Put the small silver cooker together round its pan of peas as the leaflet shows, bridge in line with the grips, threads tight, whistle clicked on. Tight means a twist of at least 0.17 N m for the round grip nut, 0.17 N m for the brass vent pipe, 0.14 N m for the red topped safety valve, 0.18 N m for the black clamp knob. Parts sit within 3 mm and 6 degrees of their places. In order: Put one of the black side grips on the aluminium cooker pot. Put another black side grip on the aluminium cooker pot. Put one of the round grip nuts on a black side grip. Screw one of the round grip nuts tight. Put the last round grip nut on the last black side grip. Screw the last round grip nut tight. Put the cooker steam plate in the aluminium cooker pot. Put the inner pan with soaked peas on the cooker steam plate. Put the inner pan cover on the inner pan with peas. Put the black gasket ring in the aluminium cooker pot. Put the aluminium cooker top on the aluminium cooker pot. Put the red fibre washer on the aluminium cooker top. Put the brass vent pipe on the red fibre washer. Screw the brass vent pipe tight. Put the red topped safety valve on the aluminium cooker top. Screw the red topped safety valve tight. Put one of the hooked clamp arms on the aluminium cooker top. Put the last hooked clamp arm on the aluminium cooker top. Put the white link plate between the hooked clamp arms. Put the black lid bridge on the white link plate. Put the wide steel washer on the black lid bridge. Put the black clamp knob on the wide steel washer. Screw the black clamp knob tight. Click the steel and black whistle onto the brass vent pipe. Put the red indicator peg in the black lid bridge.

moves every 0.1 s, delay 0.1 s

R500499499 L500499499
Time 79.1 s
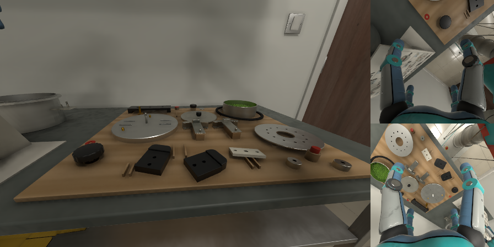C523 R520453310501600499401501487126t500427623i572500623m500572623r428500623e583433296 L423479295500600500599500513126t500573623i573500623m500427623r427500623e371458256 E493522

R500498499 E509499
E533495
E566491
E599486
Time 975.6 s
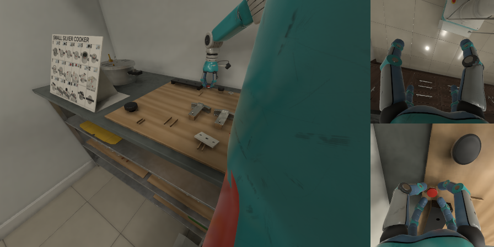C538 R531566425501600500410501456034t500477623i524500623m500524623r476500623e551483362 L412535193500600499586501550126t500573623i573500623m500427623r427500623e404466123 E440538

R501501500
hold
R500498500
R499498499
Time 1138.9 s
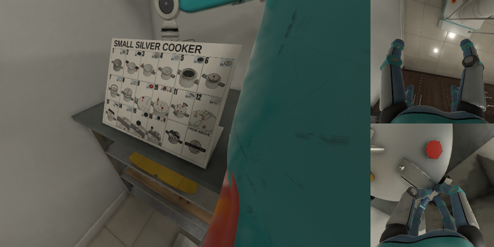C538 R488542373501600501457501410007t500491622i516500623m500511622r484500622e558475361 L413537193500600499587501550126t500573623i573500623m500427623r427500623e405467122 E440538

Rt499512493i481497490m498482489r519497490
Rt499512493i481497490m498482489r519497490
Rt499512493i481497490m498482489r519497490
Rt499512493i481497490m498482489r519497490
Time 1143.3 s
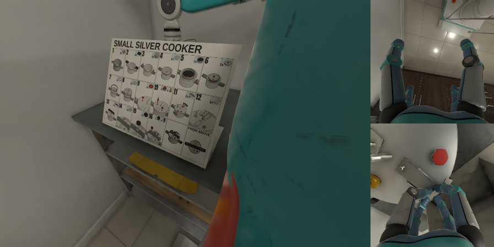C538 R489542376501600501457501410007t500491622i516500623m500511622r484500622e559474361 L413537193500600499587501550126t500573623i573500623m500427623r427500623e405467122 E440538

Rt499512493i481497490m497483490r520497489
Rt499512493i481497490m497483490r520497489
Rt499512493i481497490m497483490r519497489
Rt499512493i481497490m497483490r519497489
Rt499512493i481497490m497483490r520497489
Rt499512493i481497490m497483490r520497489
Rt499512493i481497490m497483490r519497490
Rt500506497i490498496m499491496r510498496
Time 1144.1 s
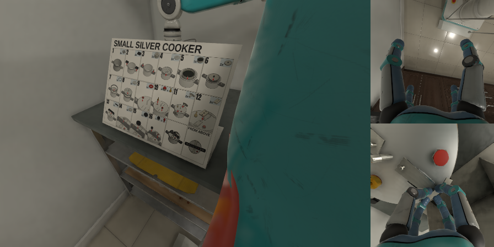C538 R489542376501600501457501410008t500491622i517500623m500511623r484500623e559474361 L413536193500600499587501550126t500573623i573500623m500427623r427500623e405467122 E440538

Rt500501500i499500500m500499500r501500500
R501499499t500498500i501500500m500501500r499500500
Rt500497500i503500500m500503500r497500500
Rt500496499i503500499m500504499r497500499
R501499500t500490500i508500500m500509500r492500500
Ri509500500
Rt500493501i506500501m500507501r496500501
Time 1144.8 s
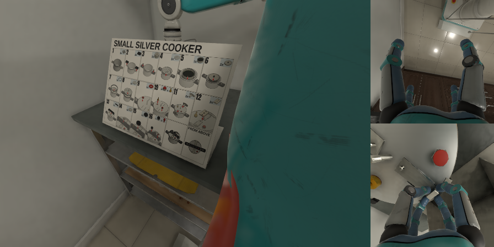C538 R489542376501600501457501410017t500485622i520500623m500516622r480500623e559474361 L413537193500600499587501550126t500573623i573500623m500427623r427500623e405467122 E440538

Ri504500500r501500500
Rt500498500i503500500
Rt500499500
Ri501500500r501500500
Ri499500500
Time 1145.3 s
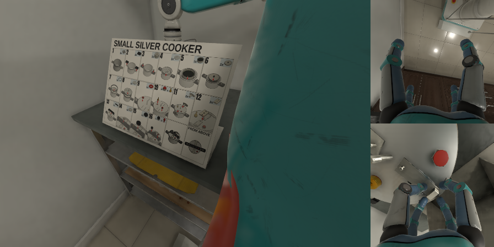C538 R489542376501600501457501410032t500478623i527500623m500522623r477500623e559474361 L413537193500600499587501550126t500573623i573500623m500427623r427500623e405467122 E440538

hold
hold
hold
R500496499r499500500
R500494499
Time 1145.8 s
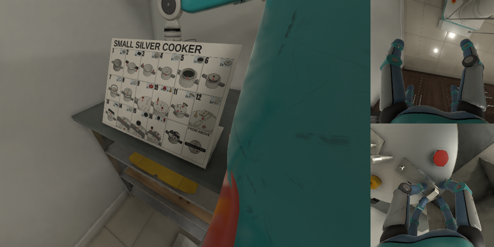C538 R489542376501600501457501410032t500478623i526500623m500522623r478500623e559474361 L413537193500600499587501550126t500573623i573500623m500427623r427500623e405467122 E440538

R500491500i498500500
R500489500i497500500
R500488500
R502487501
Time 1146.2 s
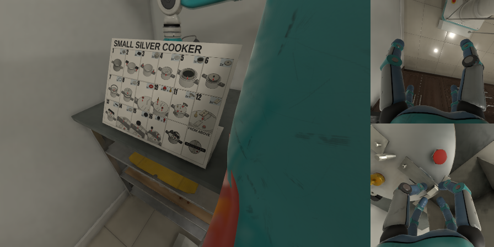C538 R489539376501600501457501410032t500478623i524500623m500522623r477500623e559473361 L413536193500600499587501550126t500573623i573500623m500427623r427500623e405467122 E440538

R504487503r501500500
R506487504499501500500
R506488504499502500500
R506488504500502500500
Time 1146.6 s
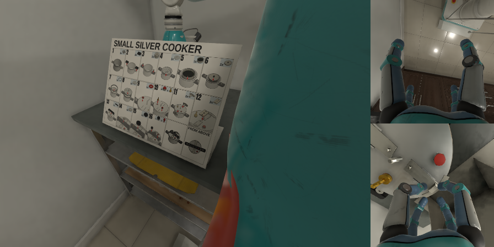C538 R491534377501600500456501410032t500478623i523500623m500522623r477500623e560471360 L413536193500600499587501550126t500573623i573500623m500427623r427500623e405467122 E440538

R507488505500502500500
R507489505500502500500
R508492506500503500500
R508494508500504500500
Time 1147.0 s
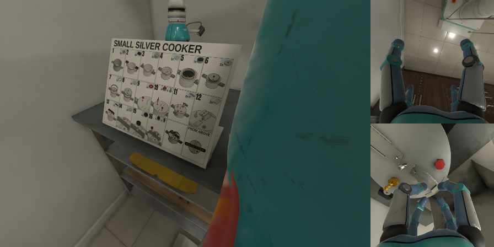C538 R493530379501600500453501412032t500478623i523500623m500522623r478500623e562468360 L413536193500600499587501550126t500573623i573500623m500427623r427500623e405467122 E440538

R508494509500504500500
R509495509500504500500
R509496509500504500500
R508496509500504500500
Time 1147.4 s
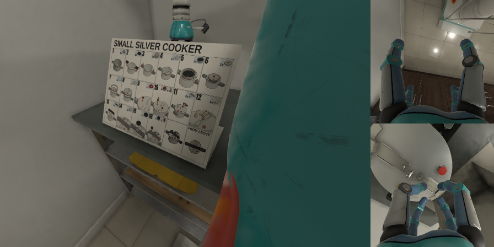C538 R497528383501600500448501415032t500478623i523500623m500522623r478500623e564466359 L413537193500600499587501550126t500573623i573500623m500427623r427500623e405467122 E440538

R507496508500503500500
R506496507500503500500
R505496505
R504496504500501500500
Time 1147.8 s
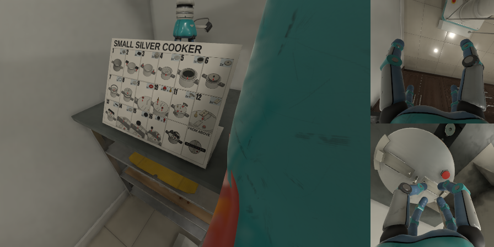C538 R500527387501600500444501417032t500478623i523500623m500522623r478500623e566464359 L413536193500600499587501550126t500573623i573500623m500427623r427500623e405467122 E440538

R502497502500501500500
hold
hold
hold
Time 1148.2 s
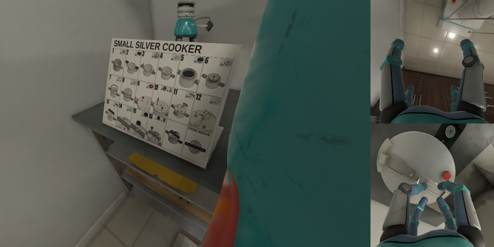C538 R500527388501600500443501418032t500478623i523500623m500522623r478500623e566464358 L413537193500600499587501550126t500573623i573500623m500427623r427500623e405467122 E440538

hold
B499500500
B494500500
B488500500
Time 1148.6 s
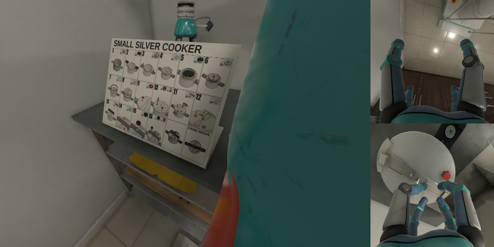C538 R500527388501600500443501418032t500478623i523500623m500522623r478500623e566464358 L413537193500600499587501550126t500573623i573500623m500427623r427500623e405467122 E440538

B482500500
B476500499
R502498499 B469500498
B463501498
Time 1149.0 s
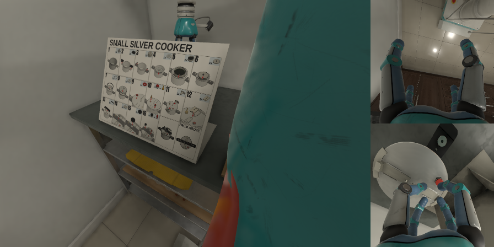C538 R502526386501600500444501417032t500478623i523500623m500522623r478500623e567463359 L417536190500600499586501551126t500573623i573500623m500427623r427500623e409467121 E440538

B458501498
B453501499
B448501500
B443501500
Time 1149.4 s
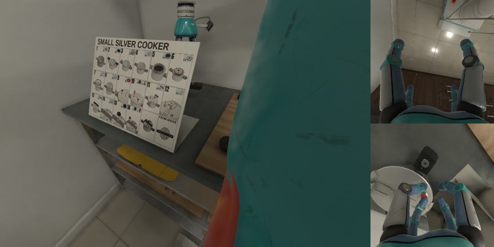C538 R502527384501600500443501418032t500478623i523500623m500522623r478500623e566464356 L415537189500600499587501550126t500573623i573500623m500427623r427500623e405468120 E440538

B439501501
B436501502
B433501502
B430500503
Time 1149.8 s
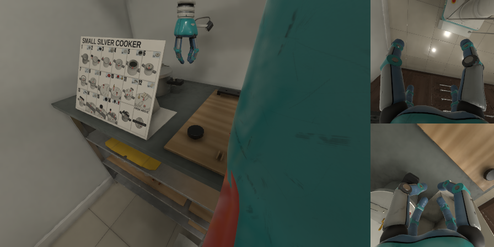C538 R504527386501600500443501418032t500478623i523500623m500522623r478500623e567464359 L417537191500600499586501550126t500573623i573500623m500427623r427500623e406467122 E440538

B429500504
B428500504
B427500505
B427500505
